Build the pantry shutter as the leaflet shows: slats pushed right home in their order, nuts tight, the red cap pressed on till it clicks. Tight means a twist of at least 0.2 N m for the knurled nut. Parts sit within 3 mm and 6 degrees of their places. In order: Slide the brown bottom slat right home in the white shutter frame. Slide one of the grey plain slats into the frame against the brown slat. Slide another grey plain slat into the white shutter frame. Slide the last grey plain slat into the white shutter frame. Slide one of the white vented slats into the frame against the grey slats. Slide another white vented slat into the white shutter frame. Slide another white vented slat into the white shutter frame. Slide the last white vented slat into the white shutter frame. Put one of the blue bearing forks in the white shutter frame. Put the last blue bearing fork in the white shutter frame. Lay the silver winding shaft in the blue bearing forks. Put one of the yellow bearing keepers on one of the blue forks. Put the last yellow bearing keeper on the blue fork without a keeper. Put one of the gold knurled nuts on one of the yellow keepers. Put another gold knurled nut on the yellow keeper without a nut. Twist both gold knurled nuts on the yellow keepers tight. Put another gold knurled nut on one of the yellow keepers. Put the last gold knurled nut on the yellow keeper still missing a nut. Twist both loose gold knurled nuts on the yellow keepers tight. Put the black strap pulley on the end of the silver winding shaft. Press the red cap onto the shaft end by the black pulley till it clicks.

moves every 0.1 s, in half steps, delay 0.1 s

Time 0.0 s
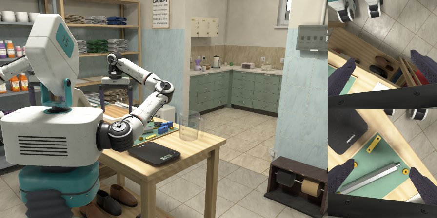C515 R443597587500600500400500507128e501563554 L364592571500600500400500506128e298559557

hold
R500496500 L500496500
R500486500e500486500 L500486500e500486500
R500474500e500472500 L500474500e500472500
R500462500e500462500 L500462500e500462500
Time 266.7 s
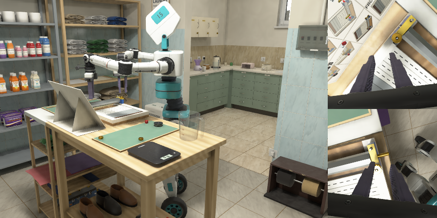C515 R423609777500600499590500543034e437543851 L383606704499600499490501600034e447550665

R512484547502460500500 L569490421502466498500
R512486547500460500500 L571496419502466498500
R510486547500462500500 L571500417500466498500
R512488547502462500500 L571502419500466498500
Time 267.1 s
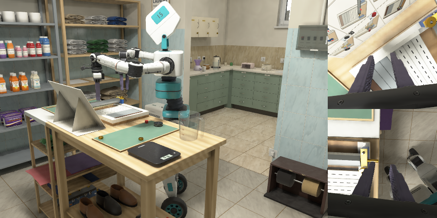C515 R425607786500600499576501566034e439542858 L397604688499600500468500595038e459551654

R512488549502462500500 L569504419500466498500
R512490549500462500500 L569506419500466498500
R510490547500462498500 L569508421500466498500
R512492547502462498500 L571510421500466498500
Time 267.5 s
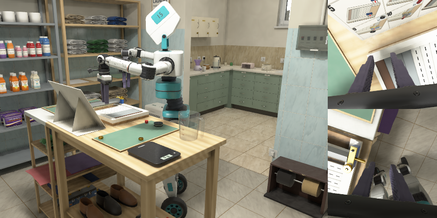C515 R428604796499600499553501585034e442542869 L412605671500600500444500583038e478552645

R512492549502462500500 L571512419500466498500
R510492549500462500500 L569514419500468498500
R510492549500462500500 L569516421500468498500
R512494549502462500500e515502522 L569520421498466500500e580508499
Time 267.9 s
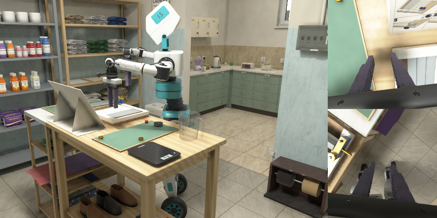C515 R430602808500600499523501597034e449543881 L429609651500600500423500564038e503552641

R512494547502460500500e529500541 L569522419498466500500
R512494549500460500500e531504543 L567522422500466500500
R512494551500462500500e533508542 L569524421500466498500
R510496549500462500500e533508538 L567526422500466498500
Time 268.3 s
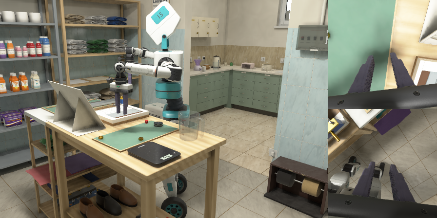C515 R432601817499600500497500600034e454544888 L443613636500600500410500545038e515554641

R510498547500462500500e534506536 L567528422500466498500
R512498549502462500500 L567530422498466500500
R512498549502462500500 L568530424498466500500
R512498549500462498500 L564530428498468500500
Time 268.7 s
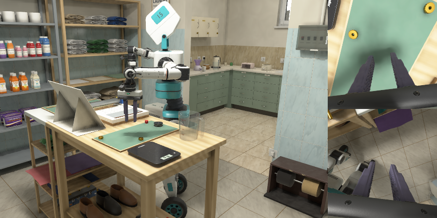C515 R435600830499600500465500594034e464546898 L460620617500600501401500517038e529554645

R510498549500462498500 L559530433498472500500
R510498547500462500500 L550526442500476500500
R511500545502464500500 L537518455500480498500
R509500539502470500500 L523512471498486498500
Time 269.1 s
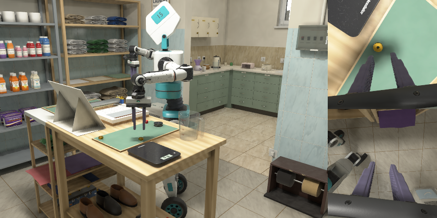C515 R437600839500600499442500582034e471548903 L470625605500600501400500499038e532554646

R505500530500478500500 L511506489
R504500518500486500500
R503500508
hold
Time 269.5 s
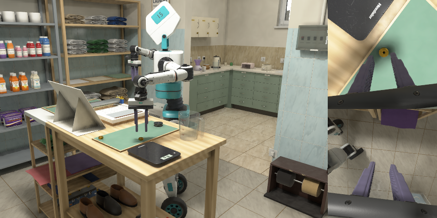C515 R438600844500600499431500572034e477549907 L472627603501600500400501495038e532554646

hold
hold
R500502500
R498504500 L500504500
R498504500
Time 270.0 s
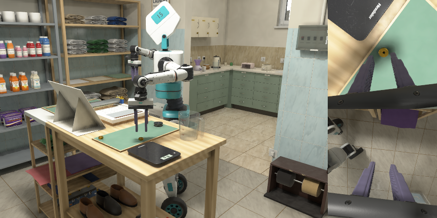C515 R438600844500600500431500572034e477549907 L472627603501600500400501495038e532554646

hold
R500500498500498500500
hold
R500500500
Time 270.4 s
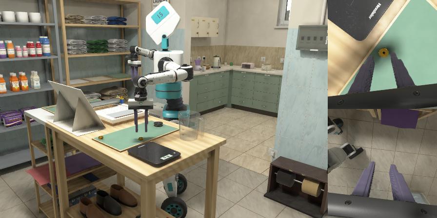C515 R438600844500600500431500572034e477549907 L472627603501600500400501495038e532554646

L498510498
L496522496500500502500
L496536496e496512500
L498546498e498514500
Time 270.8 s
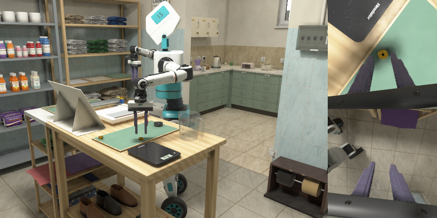C515 R438600844500600500430500572034e477549907 L471632602500600500400500495038e532555646

L500542500
R500500500 L500532500
L500518500
hold
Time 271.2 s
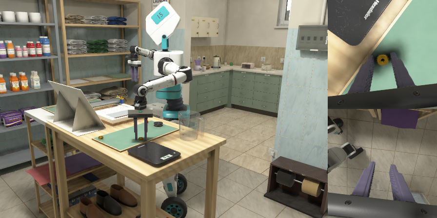C515 R438600844500600500431500572034e477549907 L471639602500600500400500495038e531556645

hold
L500500500500502500479
hold
L500500500500500500500
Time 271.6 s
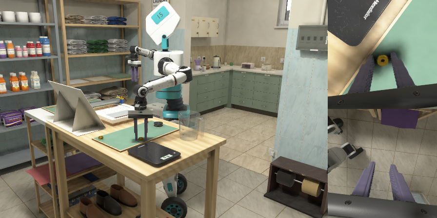C515 R438600844500600500431500572034e477549907 L471639602500600500400500496038e531557645

hold
L500500500
hold
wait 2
L500486500500500500490
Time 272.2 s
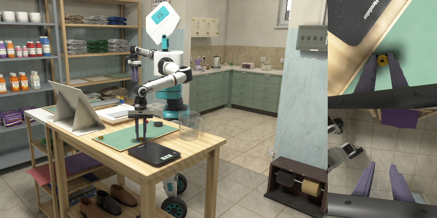C515 R438600844500600500431500572034e477549907 L471639602500600500400500496025e531557645

L498472502500498500500
L495462513500490500500
L491458527500482500500
L484456550500476500500
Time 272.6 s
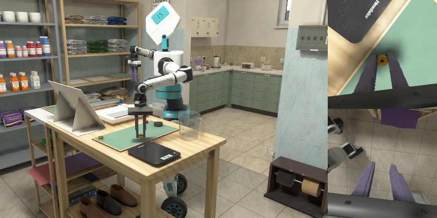C515 R438600844500600500431500572034e477549907 L470633604500600500400500491025e533555646

L478458571500468500500e517498508
L472460586502464500500e515502506
L469464592502464500500e504500502
L469470596502462500500
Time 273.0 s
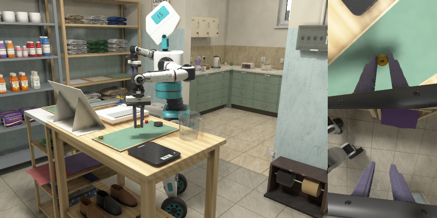C515 R438600844500600500431500572034e477549907 L466624617499600499405499470025e535555647

L469472596502462500500
L467474596502462500500
L467476598504462500500e473502491
L467478598504462500500e464504486
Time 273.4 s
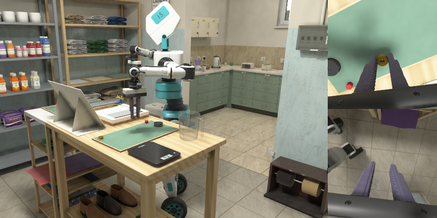C515 R438600844500600500431500572034e477549907 L459618638500600499417499444025e534553647

L465480599502462500500e456502485
L467482598502462500500e448500484
L465482599502462500500e440498483
L467482598502462500500e428498484
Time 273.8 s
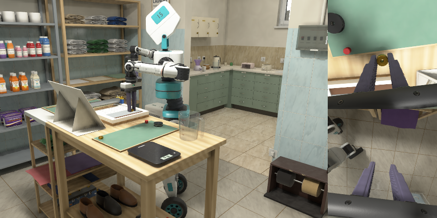C515 R438600844500600500430500572034e477549907 L452613660500600499436499423025e525554644

L467484598502462500500
L467486598502460500500
L467488598502460500500
L465486599502462502500
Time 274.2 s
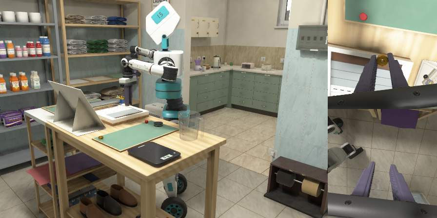C515 R438600844500600500431500572034e477549907 L445610681500600500461500408025e506553641

L467488598502462502500
L467490598502462500500
L465490599502462500500
L465490601502460500500e389484545
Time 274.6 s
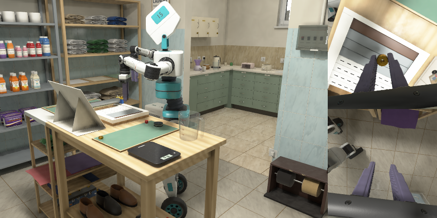C515 R438600844500600500430500572034e477549907 L436607706500600500492500400025e475552646

L467492598502460502500e396482555
L467492598500462502500
L467494598502462502500
L467494598502462502500
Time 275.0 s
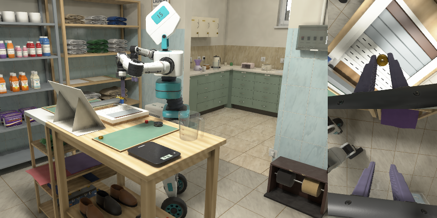C515 R438600844500600500431500572034e477549907 L430606725500600499517499402025e457549656

L467494600502462502500
L465496601502462500500
L465496599502462502500e442486587
L465498599502462502500e452482588
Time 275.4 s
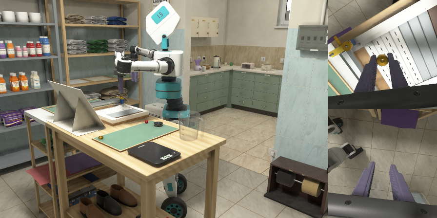C515 R438600844500600500430500572034e477549907 L423604747501600500545500411025e439548674

L467498596502462502500
L469498592500464502500
L470498584500468502490
L476500567502474502490
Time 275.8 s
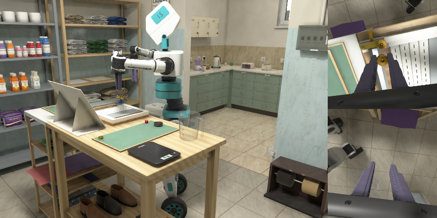C515 R438600844500600500431500572034e477549907 L416604768500600499568499427023e430545695

L482500548502480502490
L491500525
hold
hold
